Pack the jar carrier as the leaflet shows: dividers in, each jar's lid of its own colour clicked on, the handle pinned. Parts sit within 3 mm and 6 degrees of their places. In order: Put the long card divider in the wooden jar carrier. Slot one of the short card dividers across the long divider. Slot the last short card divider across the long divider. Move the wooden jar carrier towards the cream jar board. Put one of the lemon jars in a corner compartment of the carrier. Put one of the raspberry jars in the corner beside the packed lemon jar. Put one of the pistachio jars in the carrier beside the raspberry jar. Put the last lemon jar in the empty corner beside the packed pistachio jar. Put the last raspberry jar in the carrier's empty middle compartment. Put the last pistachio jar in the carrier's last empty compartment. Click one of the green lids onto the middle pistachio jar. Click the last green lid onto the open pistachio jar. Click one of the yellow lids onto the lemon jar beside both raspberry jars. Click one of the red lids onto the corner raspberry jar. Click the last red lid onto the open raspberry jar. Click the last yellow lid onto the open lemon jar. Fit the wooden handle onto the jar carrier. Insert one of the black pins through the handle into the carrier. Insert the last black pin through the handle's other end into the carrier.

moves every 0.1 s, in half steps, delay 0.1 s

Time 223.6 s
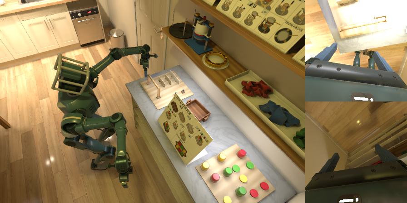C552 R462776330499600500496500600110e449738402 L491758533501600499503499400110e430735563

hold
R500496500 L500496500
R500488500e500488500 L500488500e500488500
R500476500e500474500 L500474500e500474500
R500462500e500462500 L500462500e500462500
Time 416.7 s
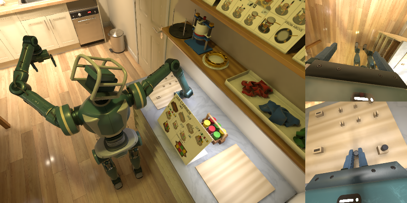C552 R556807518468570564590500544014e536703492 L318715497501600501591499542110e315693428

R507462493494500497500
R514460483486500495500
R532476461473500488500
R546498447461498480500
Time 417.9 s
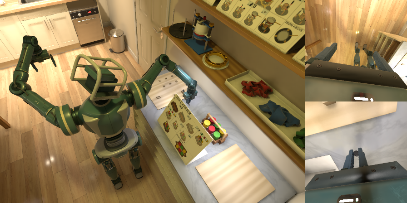C552 R583806485504599490590501544014e519713507 L318715497501600501591499542110e315693428

R563510425446500473500
R563512425448500473500
R558512428450500474500
R550514437456498477500
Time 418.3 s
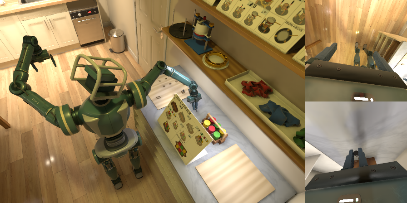C552 R597808469523586454590500544014e517732507 L318715497501600501591499542110e315693428

R538514448469498484500
R527514460481500491500
R516510474
R508504486
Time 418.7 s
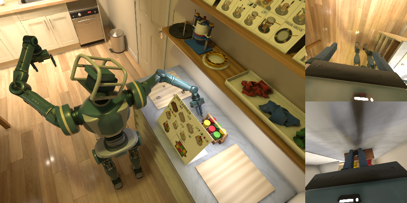C552 R604812459531571437590500544014e519744503 L318715497501600501591499542110e315693428

R503500494
R500500497
hold
hold
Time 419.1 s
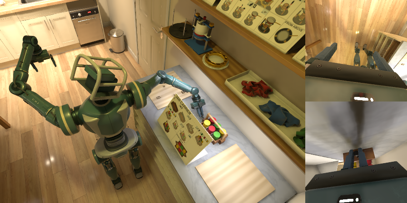C552 R605812458531572437590500544014e519743503 L318715497501600501591499542110e315693428

hold
R500500497
R503498494
R503498491
R503498491
R501500493499498499500
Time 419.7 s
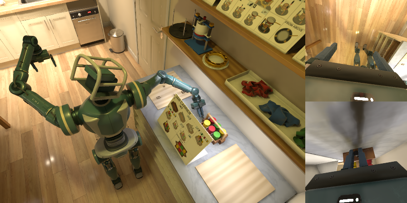C552 R605812456531572437590500544014e520743503 L318715497501600501591499542110e315693428

R501500496
R501500499500500500500
R503500497
R501500496
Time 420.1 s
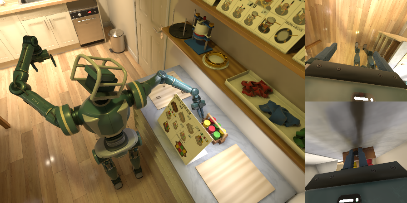C552 R605811455531571437589500545014e520743503 L318715497501600501591499542110e315693428

R501500496
R503500497
R503500497
R501500496
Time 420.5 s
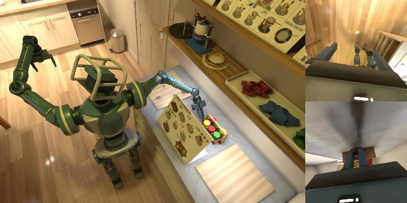C552 R606812455531571437589500545014e520743502 L318715497501600501591499542110e315693428

R501500496
R501500496
R503500497
R503500497
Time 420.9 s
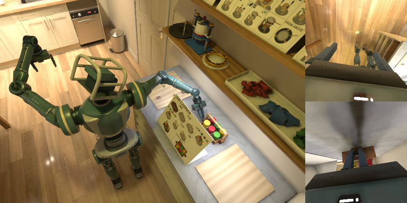C552 R606812454531571437589500545014e521743502 L318715497501600501591499542110e315693428

hold
hold
hold
R500500497
R503500494
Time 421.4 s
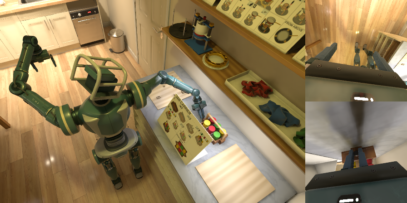C552 R607812453531571437589500545014e521743502 L318715497501600501591499542110e315693428

R504500490
R504500490
R504500493
R503500494
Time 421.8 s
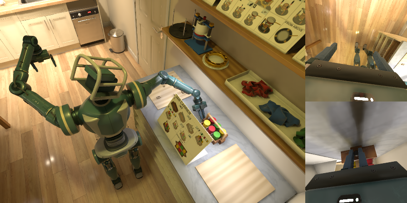C552 R607812451531571437589500545014e522743501 L318715497501600501591499542110e315693428

R503500494
hold
R503500497
R503500497
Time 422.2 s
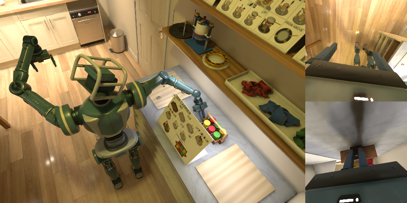C552 R608812451531571437589500545014e523743501 L318715497501600501591499542110e315693428

R503500494
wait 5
R500500500500500500500
hold
hold
hold
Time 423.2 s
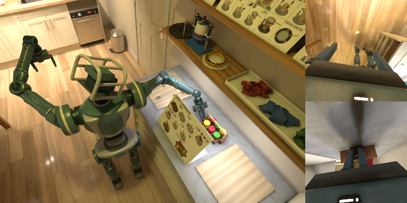C552 R608812451531572438589500545014e523743501 L318715497501600501591499542110e315693428

R501500499500500500516
hold
hold
hold
hold
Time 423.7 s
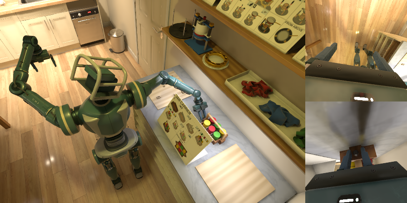C552 R608812451531572438589500545030e523743501 L318715497501600501591499542110e315693428

hold
R496494507
R490490516501500499504
R481484537508504500500
R473480554518508501500
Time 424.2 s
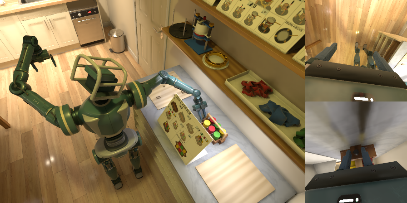C552 R607811452532572438589499545033e522742502 L318715497501600501591499542110e315693428

R468482569534512502500
R466486573545516505500
R466490579551520505500
R466494581554522504500
